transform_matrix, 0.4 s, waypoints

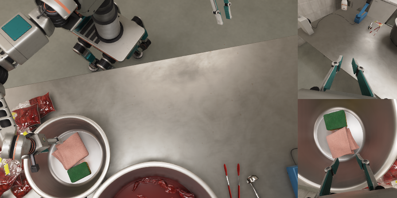R 350 -769 115, 5 13 -99, -45 -88 -14, 65. L 685 93 303, 63 -22 -74, -33 -94 0, 36. Camera 748 -588 1219, -14 21 -97, 83 55 0
right matrix: 0.892 -0.450 0.050 0.350 -0.452 -0.882 0.129 -0.769 -0.014 -0.138 -0.990 0.115; gripper: 0.065
left matrix: 0.698 -0.334 0.634 0.685 -0.247 -0.943 -0.224 0.093 0.672 0.000 -0.740 0.303; gripper: 0.036

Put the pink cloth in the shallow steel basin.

right matrix: 0.651 -0.759 0.002 0.351 -0.752 -0.644 0.137 -0.779 -0.103 -0.090 -0.991 0.051; gripper: 0.036
left matrix: 0.697 -0.334 0.635 0.686 -0.248 -0.942 -0.224 0.092 0.673 -0.001 -0.740 0.303
